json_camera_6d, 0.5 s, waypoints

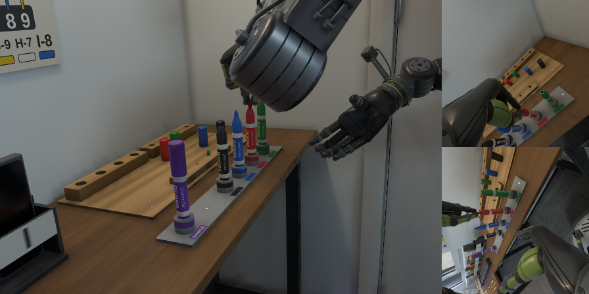R 212 -46 766, -68 19 -71, -44 67 60, 96, tips 15 -12 123, 21 106 124, 4 106 125, -13 107 122, -28 104 102. L 55 -98 821, 9 96 26, 84 7 -54, 0, tips 15 -36 125, 16 -52 126, 7 -44 67, -10 -42 60, -22 -40 54. Camera 1045, -6 -95 -30
{"right": {"position": [0.212, -0.046, 0.766], "rotation": [-0.590, -0.721, 0.364, -0.443, 0.666, 0.600], "gripper": 0.096, "thumb": [0.015, -0.012, 0.123], "index": [0.021, 0.106, 0.124], "middle": [0.004, 0.106, 0.125], "ring": [-0.013, 0.107, 0.122], "little": [-0.028, 0.104, 0.102]}, "left": {"position": [0.055, -0.098, 0.821], "rotation": [0.536, -0.268, 0.801, 0.839, 0.066, -0.540], "gripper": 0.000, "thumb": [0.015, -0.036, 0.125], "index": [0.016, -0.052, 0.126], "middle": [0.007, -0.044, 0.067], "ring": [-0.010, -0.042, 0.060], "little": [-0.022, -0.040, 0.054]}}

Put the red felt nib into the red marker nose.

{"right": {"position": [0.211, -0.046, 0.766], "rotation": [-0.589, -0.721, 0.364, -0.443, 0.665, 0.601], "gripper": 0.096, "thumb": [0.015, -0.012, 0.123], "index": [0.021, 0.106, 0.124], "middle": [0.004, 0.106, 0.125], "ring": [-0.013, 0.107, 0.122], "little": [-0.028, 0.104, 0.102]}, "left": {"position": [0.056, -0.093, 0.823], "rotation": [0.536, -0.267, 0.801, 0.840, 0.071, -0.538], "gripper": 0.000, "thumb": [0.016, -0.042, 0.123], "index": [0.017, -0.048, 0.125], "middle": [0.007, -0.044, 0.067], "ring": [-0.010, -0.041, 0.059], "little": [-0.021, -0.041, 0.053]}}
